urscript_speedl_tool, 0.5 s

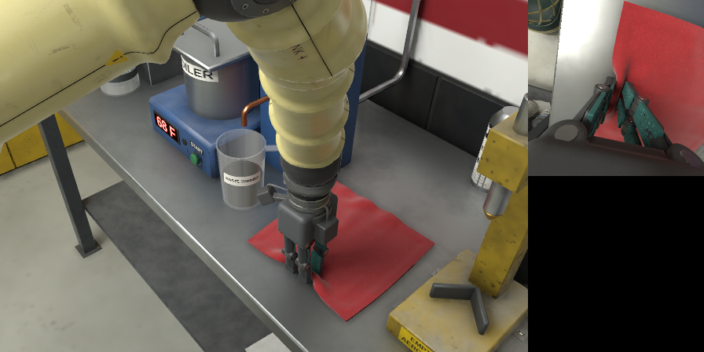R 65 677 567, 1 100 0, 72 -1 69, 17. Camera 698, 0 65 76, 100 0 0

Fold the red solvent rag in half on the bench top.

speedl(in_tool([-0.001, 0.011, 0.004, -0.01, 0.00, 0.00]), a=5)
rq_move(245)
